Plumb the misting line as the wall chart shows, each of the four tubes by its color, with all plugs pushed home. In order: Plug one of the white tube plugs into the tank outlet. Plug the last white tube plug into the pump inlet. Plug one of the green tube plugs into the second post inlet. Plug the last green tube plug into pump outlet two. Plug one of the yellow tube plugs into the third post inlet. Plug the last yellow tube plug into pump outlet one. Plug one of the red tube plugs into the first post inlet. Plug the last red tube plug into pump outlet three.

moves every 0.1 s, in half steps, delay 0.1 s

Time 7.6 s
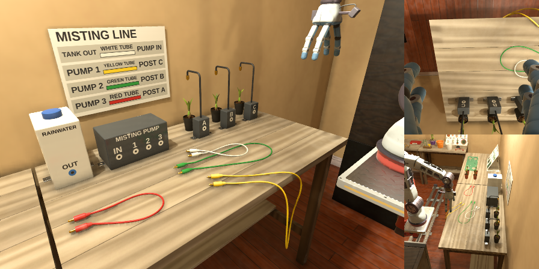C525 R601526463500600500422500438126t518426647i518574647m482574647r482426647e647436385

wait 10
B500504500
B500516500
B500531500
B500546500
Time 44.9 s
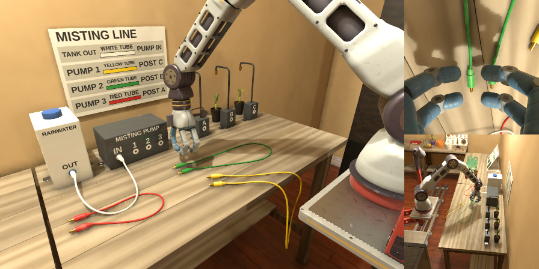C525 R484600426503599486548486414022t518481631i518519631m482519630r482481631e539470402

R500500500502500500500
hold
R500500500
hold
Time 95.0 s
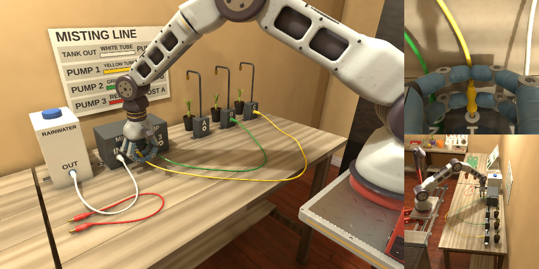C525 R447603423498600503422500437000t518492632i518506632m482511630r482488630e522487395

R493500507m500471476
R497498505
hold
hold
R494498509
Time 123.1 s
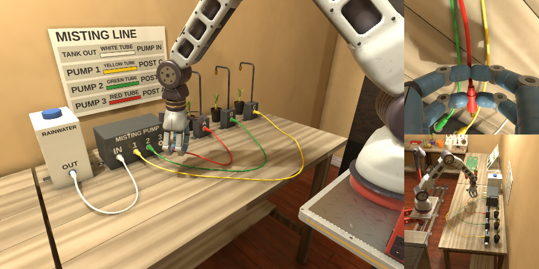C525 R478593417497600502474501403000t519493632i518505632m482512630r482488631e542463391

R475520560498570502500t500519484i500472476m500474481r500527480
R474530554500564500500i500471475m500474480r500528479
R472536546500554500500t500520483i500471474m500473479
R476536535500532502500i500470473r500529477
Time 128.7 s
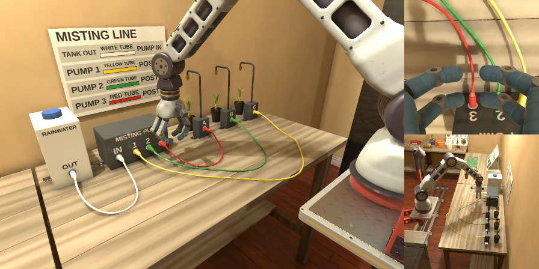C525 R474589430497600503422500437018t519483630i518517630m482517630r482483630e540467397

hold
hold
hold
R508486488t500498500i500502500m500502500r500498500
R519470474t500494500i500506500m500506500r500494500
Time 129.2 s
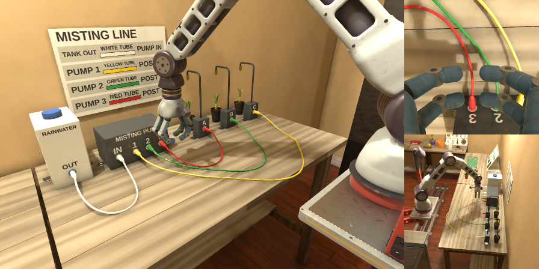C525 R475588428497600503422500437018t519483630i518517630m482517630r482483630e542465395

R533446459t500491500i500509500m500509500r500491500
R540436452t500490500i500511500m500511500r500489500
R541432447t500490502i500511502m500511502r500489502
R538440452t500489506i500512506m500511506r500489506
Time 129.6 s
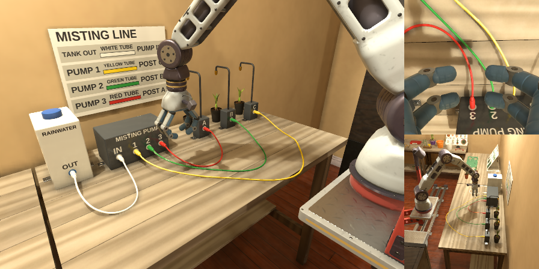C525 R480579421497600503422500437035t519474630i518525630m482525630r482475630e550457390

R530454464t500489510i500512510m500512510r500488510
R522468475t500491512i500509512m500509512r500491512
R512486488t500491510i500511510m500511510r500489510
Rt500493505m500508506r500492506
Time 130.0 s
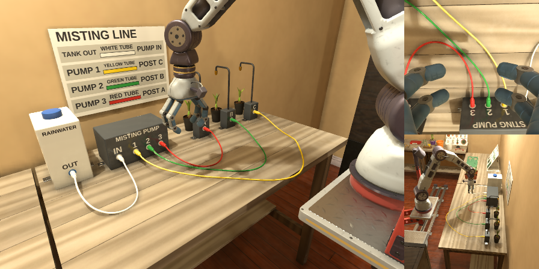C525 R487569413497600503422500437064t519460641i518540641m482540641r482460641e559450383

Rt500496502
hold
hold
Rt500498500
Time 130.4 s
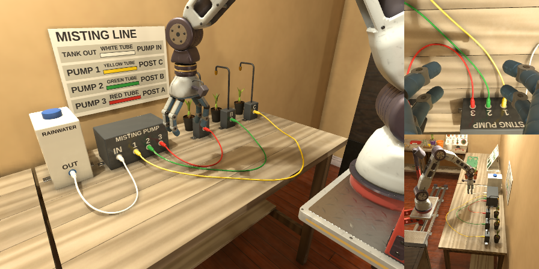C525 R487569413497600503422500437077t519454647i518547646m482548646r482452647e559449383

hold
hold
hold
hold
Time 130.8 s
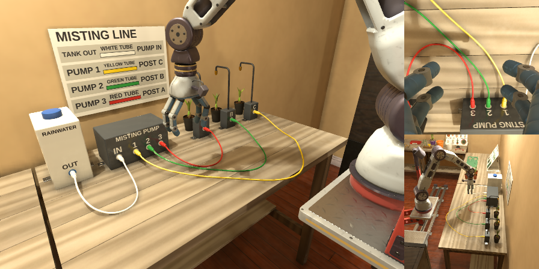C525 R487569413497600503422500437079t519452647i518547646m482548647r482452647e559449383

hold
hold
hold
hold
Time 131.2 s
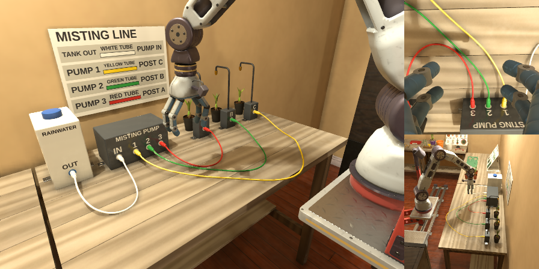C525 R487569413497600503422500437079t519452647i518547646m482548647r482452647e559449383

done
